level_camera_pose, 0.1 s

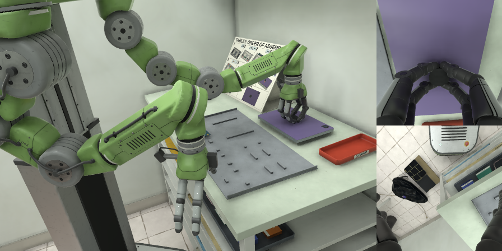R -31 457 507, 0 100 0, 26 0 97, 126, tips 18 -101 127, 18 102 129, -18 102 129, -18 -102 129. L 347 504 965, 5 100 2, 95 -5 31, 0, tips 20 8 144, 18 -8 144, -18 -8 143, -18 9 144. Base. Camera 540, -6 45 89, 99 12 0
R492614377500600500526500597126t500500500i500500500m500500500r500500500 L587626491505600502595495531000t500500500i500500500m500500500r500500500 B500500500

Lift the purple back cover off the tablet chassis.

L588625486505600501596495528000t499483491i500525486m500524486r500475485 B502499516
